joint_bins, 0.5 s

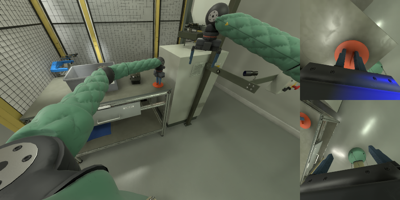R joints 94 21 -71 90 -87 110 -110, 794 30 339, 0 0 -100, 0 -100 0, 110. L joints 83 38 -86 63 85 -87 2, 996 363 23, -1 0 -100, -40 -92 0, 25. Torso joints 680. Camera 144 41 549, 69 34 -64, 44 -90 0

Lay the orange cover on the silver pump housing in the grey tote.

128 128 128 128 128 128 128 255 127 135 129 143 126 128 138 58 128
